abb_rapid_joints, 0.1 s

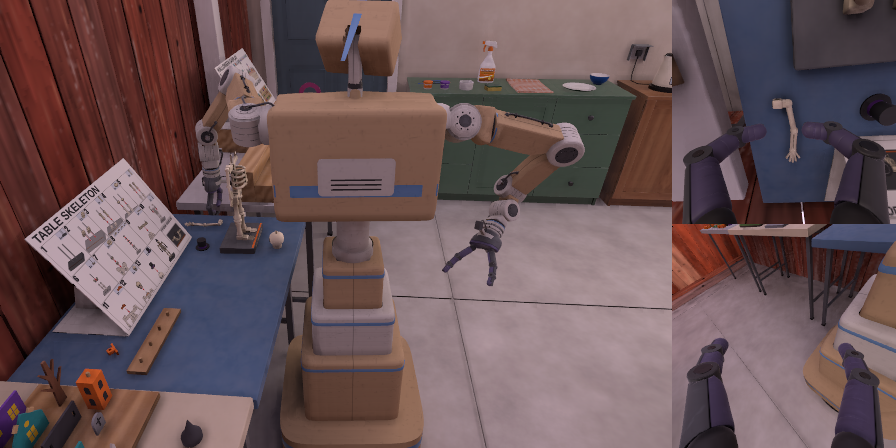R joints -25 83 -45 118 -59 15 72, -112 -325 93, -65 56 -51, 74 62 -26, 126, tips 0 -74 146, 0 74 147. L joints 104 12 141 98 33 4 158, 322 494 63, 0 4 -100, -100 9 0, 37, tips 0 27 130, 0 -26 130. Torso joints 478. Base. Camera -1106 55 881, 85 0 -53, -1 -100 -1
T_ROB_R: MoveAbsJ [-24.7,82.7,-44.9,118.1,-58.8,15.0,72.0], vmax, fine, tool0;
T_ROB_R: g_MoveTo 126.1;
T_ROB_R: Set_thumb [0.0,-74.4,146.1];
T_ROB_R: Set_index [0.0,73.7,146.7];
T_ROB_L: MoveAbsJ [103.5,12.1,141.4,97.9,33.2,4.2,157.9], vmax, fine, tool0;
T_ROB_L: g_MoveTo 36.8;
T_ROB_L: Set_thumb [0.0,27.0,129.9];
T_ROB_L: Set_index [0.0,-26.4,130.4];
Set_torso [477.6];
Set_base [0.0,0.0,0.0];

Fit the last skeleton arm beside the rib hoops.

T_ROB_R: MoveAbsJ [-24.8,83.1,-44.9,118.4,-58.5,15.1,72.1], vmax, fine, tool0;
T_ROB_R: Set_index [0.0,73.6,146.8];
T_ROB_L: MoveAbsJ [100.1,7.1,140.9,99.0,31.8,-0.9,162.4], vmax, fine, tool0;
T_ROB_L: g_MoveTo 36.2;
T_ROB_L: Set_thumb [0.0,26.2,129.9];
T_ROB_L: Set_index [0.0,-25.6,130.7];
Set_torso [476.2];
